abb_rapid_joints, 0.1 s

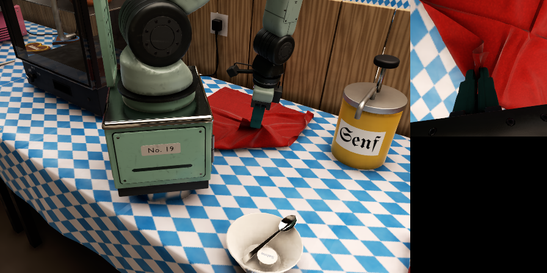R joints -13 43 10 140 -8 -1 47, 257 101 76, -8 10 -99, 33 94 7, 7. Camera -2 -694 573, 12 82 -55, 99 -14 0
MoveAbsJ [-12.5,43.2,9.9,140.2,-7.7,-0.7,47.0], vmax, fine, tool0;
g_MoveTo 7.4;

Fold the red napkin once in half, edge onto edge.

MoveAbsJ [-3.5,41.4,14.9,140.9,-14.3,3.4,39.8], vmax, fine, tool0;
g_MoveTo 6.9;
